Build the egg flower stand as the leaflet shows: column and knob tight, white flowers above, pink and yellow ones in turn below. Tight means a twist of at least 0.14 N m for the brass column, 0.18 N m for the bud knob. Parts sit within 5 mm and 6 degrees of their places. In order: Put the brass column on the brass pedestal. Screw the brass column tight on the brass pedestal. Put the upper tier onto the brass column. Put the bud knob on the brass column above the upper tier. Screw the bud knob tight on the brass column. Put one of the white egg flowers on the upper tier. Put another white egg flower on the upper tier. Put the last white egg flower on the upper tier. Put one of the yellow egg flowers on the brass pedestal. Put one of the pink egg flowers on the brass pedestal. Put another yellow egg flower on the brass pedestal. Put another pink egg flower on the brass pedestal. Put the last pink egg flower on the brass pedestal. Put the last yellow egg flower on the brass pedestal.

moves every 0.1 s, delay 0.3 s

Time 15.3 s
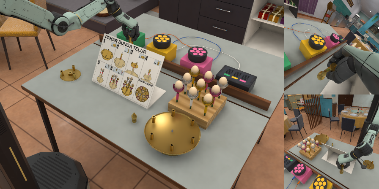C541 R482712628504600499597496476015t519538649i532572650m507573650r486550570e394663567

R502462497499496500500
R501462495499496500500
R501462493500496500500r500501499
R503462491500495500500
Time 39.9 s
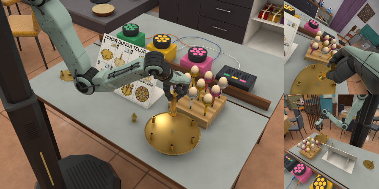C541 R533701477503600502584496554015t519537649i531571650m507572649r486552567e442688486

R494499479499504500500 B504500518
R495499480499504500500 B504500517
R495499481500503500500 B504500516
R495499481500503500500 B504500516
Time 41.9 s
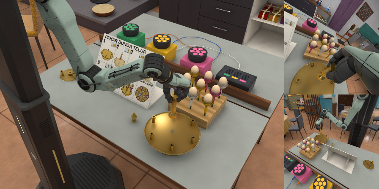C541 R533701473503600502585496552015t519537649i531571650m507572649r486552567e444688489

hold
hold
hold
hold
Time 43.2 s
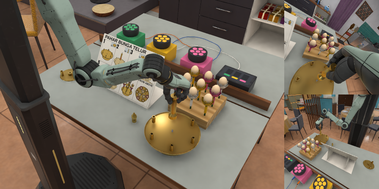C541 R533701472503600502586496551015t519537649i530571650m507572649r486552567e441682490

hold
hold
hold
R500499499500497500500
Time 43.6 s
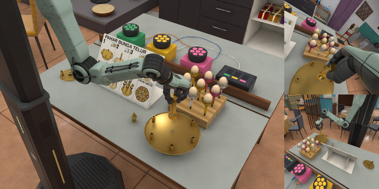C541 R533701472503600502586496551015t519537649i530571650m507572649r486552567e440678491

R500500498500493500500
R500501497500490500500
R501502496501488500500
R501503496501486500500
R501504497500486501500
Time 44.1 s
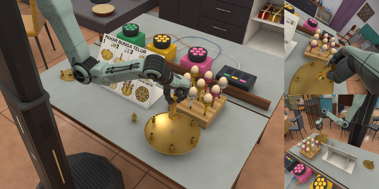C541 R533701471503600502583496555015t519537649i530571650m507572649r486552567e441678490

R501506497500486501500
R501506497501486500500
R500506497501486500500
R500506497500486500500
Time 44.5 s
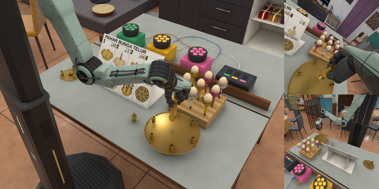C541 R533703469502600503571496571015t519537649i530571650m507572649r486552567e445675486

R500508498500486500500
R501509498500486500500
R501510499500486501500
R501509500500486501500
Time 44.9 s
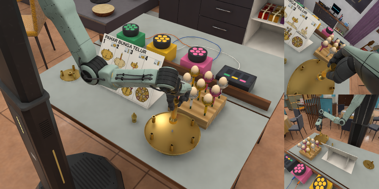C541 R533706468501600504554496584015t519537649i530571650m507572649r486552567e451672483

R499510500500486500500
R499510499500486500500
R499511500500487500500
R500512500500488500500
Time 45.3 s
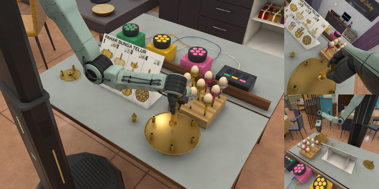C541 R534711467499600505534496594015t519537649i530571650m507572649r486552567e456669480

R499512501500490500500
R500508501500493500500
R499504501
hold
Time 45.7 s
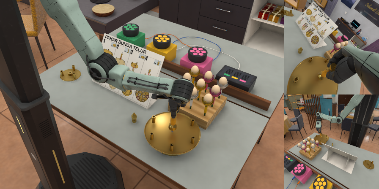C541 R534717467499600505515495599015t519537649i530571650m507572649r486552567e461666479

hold
hold
hold
R501502500
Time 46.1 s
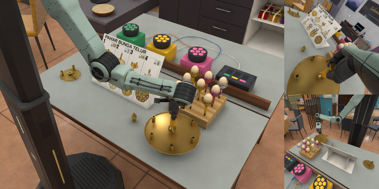C541 R534719467498600505508495600015t519537649i530571650m507572649r486552567e462665478

R502504500
R501504500
R500503500
R500502500
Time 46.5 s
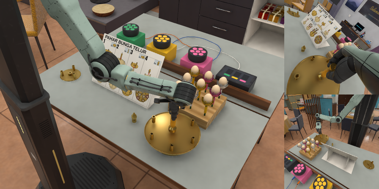C541 R534720467498600505509495600015t519537649i530571650m507572649r486552567e462665478

R500501500
R500501499
R499501499
hold
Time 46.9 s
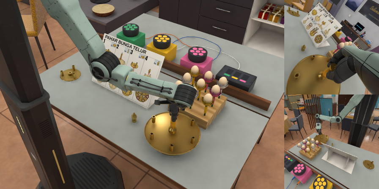C541 R534722467498600505509495600015t519537649i530571650m507572649r486552567e463665478

hold
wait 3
R500500499500504500500
R501500499500508500500
R501501500500513500500
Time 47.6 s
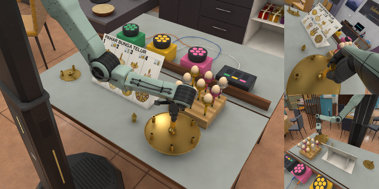C541 R534722467498600505508495600015t519537649i530571650m507572649r486552567e462665478

R500501500500517500500
R500501500499518500500
R500501500499518500500
R500501500500519499500
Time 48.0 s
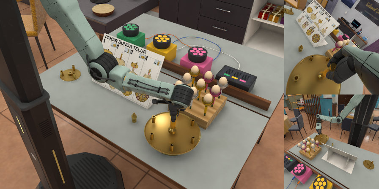C541 R534722467499600505520495598015t519537649i530571650m507572649r486552567e460667479

R500501500500519499500
R501501500500518500500
R501501500500518500500
R501501500500519500500
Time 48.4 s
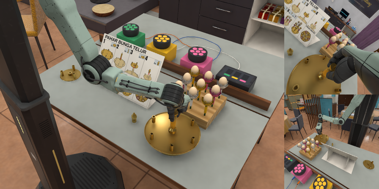C541 R534722468500600505546496589015t519537649i530571650m507572649r486552567e452672482

R501501500500519500500
R500501500500518500500
R500501500499518499500
R500501500499518499500
